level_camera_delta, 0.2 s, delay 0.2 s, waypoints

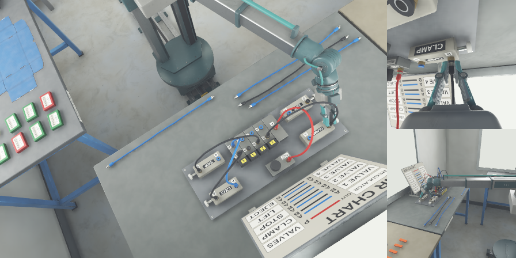R 316 992 339, 17 79 -59, 96 0 28, 12. Base. Camera 1066, -18 93 32, 98 19 0

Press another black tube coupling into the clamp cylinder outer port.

R500499500500500500509 B499500500
